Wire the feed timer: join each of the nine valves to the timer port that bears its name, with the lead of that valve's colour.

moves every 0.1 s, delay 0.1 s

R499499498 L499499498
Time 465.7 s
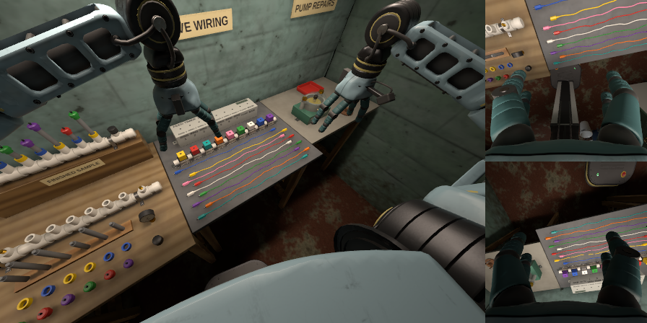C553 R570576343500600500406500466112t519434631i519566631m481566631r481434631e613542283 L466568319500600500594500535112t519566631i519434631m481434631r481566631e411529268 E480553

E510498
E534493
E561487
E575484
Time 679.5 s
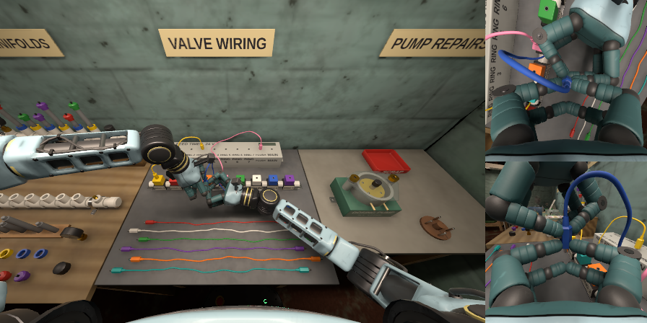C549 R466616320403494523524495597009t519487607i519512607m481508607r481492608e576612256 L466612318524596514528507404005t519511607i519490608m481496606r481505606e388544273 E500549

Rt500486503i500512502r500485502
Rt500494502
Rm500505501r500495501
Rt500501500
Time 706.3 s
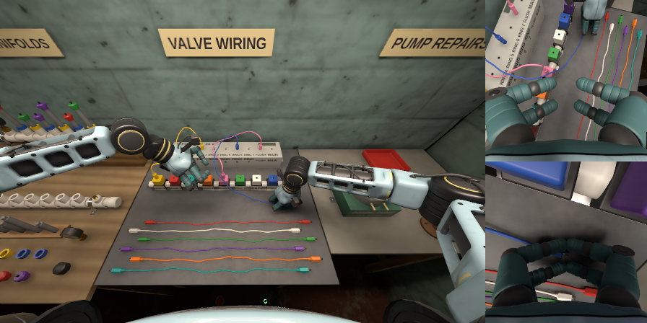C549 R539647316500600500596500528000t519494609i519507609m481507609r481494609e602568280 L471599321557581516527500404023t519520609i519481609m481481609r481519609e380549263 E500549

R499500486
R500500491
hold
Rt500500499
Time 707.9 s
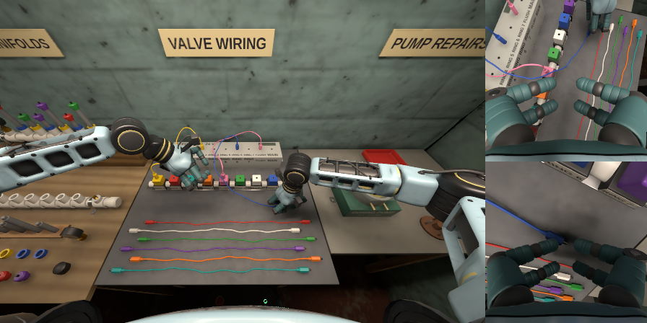C549 R538640313505600496590497543018t519483609i519517609m481516609r481483609e602565281 L471599321557581516527500404023t519520609i519481609m481481609r481519609e380549263 E500549

R499497499494478493500
R499497499494477493500e484495513
R499497499494477493500
R499497499495478493500
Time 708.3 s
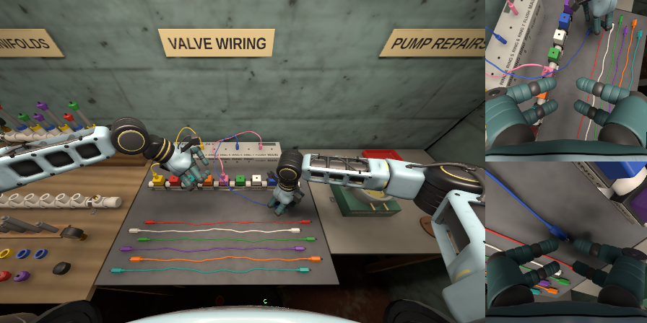C549 R538639313514599492577494564017t519483609i519516609m481516609r481483609e597564285 L471599321557581516527500404023t519520609i519481609m481481609r481519609e380549263 E500549

R499498499495478493500
R499498499495478493500
R499498499494478493500
R499498499494477493500
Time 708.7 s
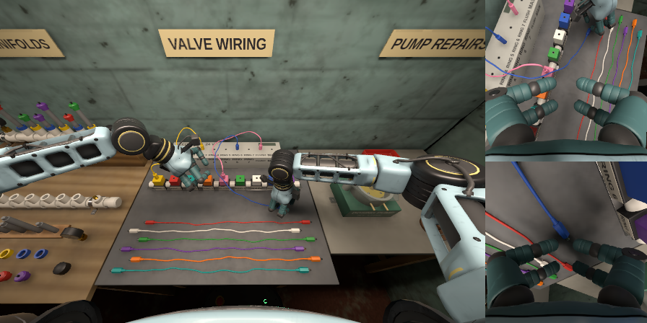C549 R538639313524597491558493581017t519483609i519516609m481516609r481483609e592564288 L471599321557581516527500404023t519520609i519481609m481481609r481519609e380549263 E500549

R499497498494477493500
R499497498495478493500
R499498498495478493500
R499498499495478493500e483495509
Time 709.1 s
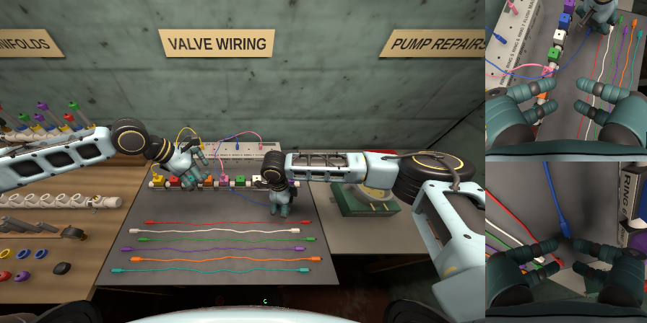C549 R538638312534594492535495594017t519483609i519516609m481516609r481483609e588563291 L471599321557581516527500404023t519520609i519481609m481481609r481519609e380549263 E500549

R499498499494478493500
R499498499495480493500
R500498498496483495500
R500498498497488496500
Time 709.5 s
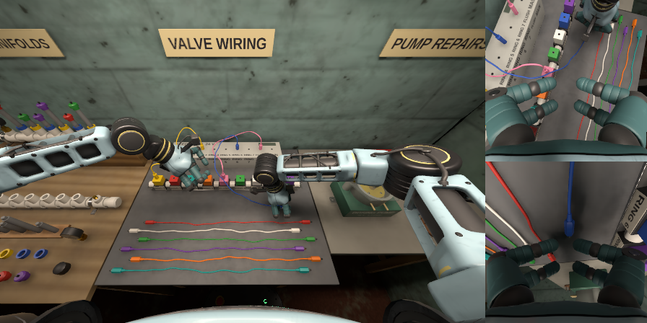C549 R538637312542591496513499599017t519483609i519516609m481516609r481483609e584561293 L471599321557581516527500404023t519520609i519481609m481481609r481519609e381549263 E500549

hold
hold
hold
hold
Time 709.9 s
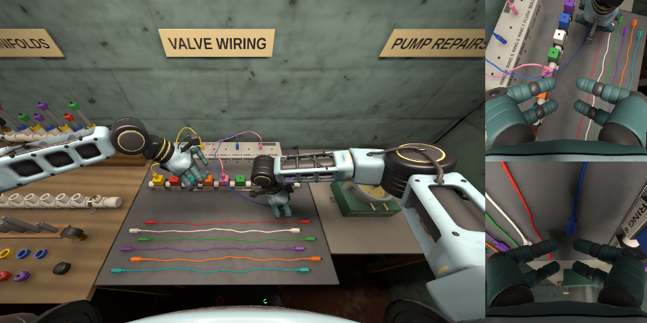C549 R538637312544590497507500600017t519483609i519516609m481516609r481483609e582561293 L471599321557581516527500404023t519520609i519481609m481481609r481519609e381549263 E500549

R496502501500503501500
R492506502500505501500
R491513503500507501500
R492519503501506500500
R495521501501504500500
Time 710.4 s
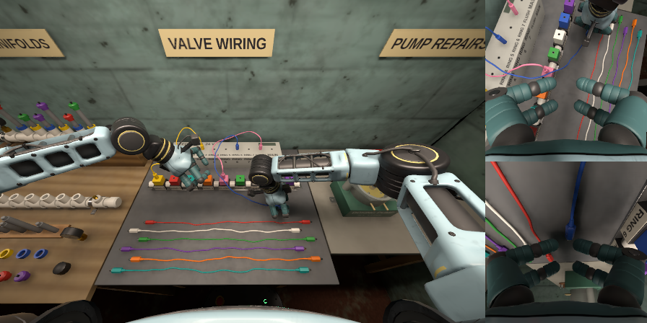C549 R535639313543590494512501599017t519483609i519516609m481516609r481483609e579564294 L471599321557581516527500404023t519520609i519481609m481481609r481519609e381549263 E500549

R497521500
R499516499
R500512499
hold
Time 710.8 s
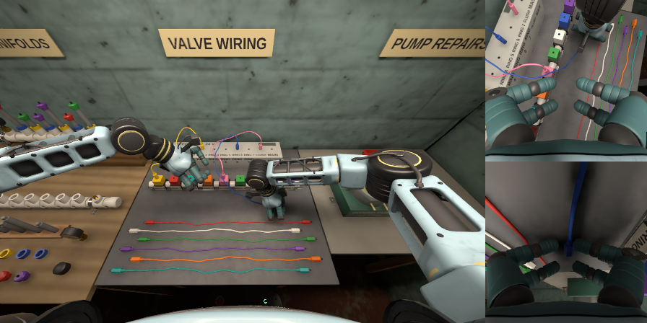C549 R534645313543590493515500599016t519483609i519516609m481516609r481483609e577567294 L471599321557581516527500404023t519520609i519481609m481481609r481519609e381549263 E500549

R501505499t500500501
hold
Rt500500502i500501502
hold
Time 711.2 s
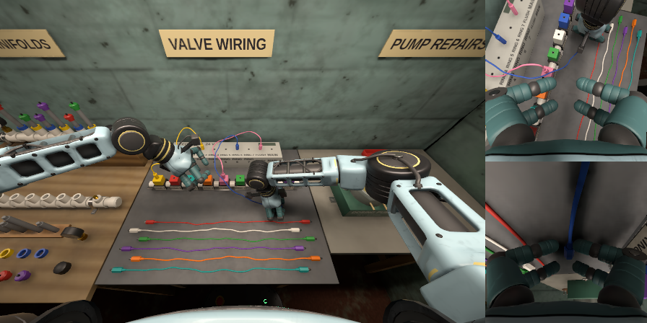C549 R534646314542590494515500599016t519484608i519516608m481516609r481483609e578567294 L471599321557581516527500404023t519520609i519481609m481481609r481519609e381549264 E500549

hold
Rt500504502i500496502m500495500r500505500
Rt500504501i500496501
Rt500504501m500495500r500505500
Rt500504501i500496501m500495500r500505500
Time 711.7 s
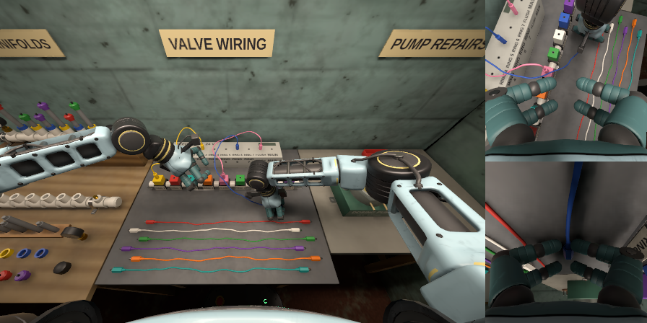C549 R534646314542590494515500599008t518488608i519512608m481512609r481487609e578567294 L471599321557581516527500404023t519520609i519481609m481481609r481519609e381549264 E500549

Rm500495500r500505500
Rt500504502i500497502m500495500r500505500
Rt500498502i500502502m500495500r500505500
Rm500495500r500505500
